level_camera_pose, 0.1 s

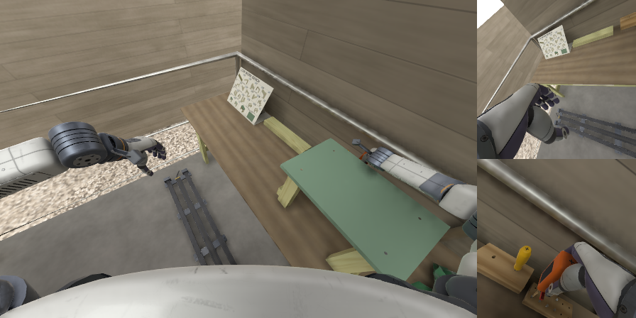R 612 635 477, 5 98 21, 79 -17 59, 38, tips 10 12 127, 20 65 127, -1 65 132, -10 41 57, -22 41 52. L -274 428 314, 0 100 0, -27 0 -96, 54, tips 15 -13 125, 21 -81 126, 4 -82 125, -13 -81 122, -27 -84 109. Base. Head 0 52. Camera 844, 0 79 62, 100 0 0
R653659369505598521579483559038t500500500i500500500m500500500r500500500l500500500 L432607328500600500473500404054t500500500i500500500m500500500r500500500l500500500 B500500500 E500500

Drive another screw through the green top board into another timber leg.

R653658369505598521579483559023t503525499i500483496m503485495r499500500 L432607329500600500473500404054t501500500i501501500 E499500
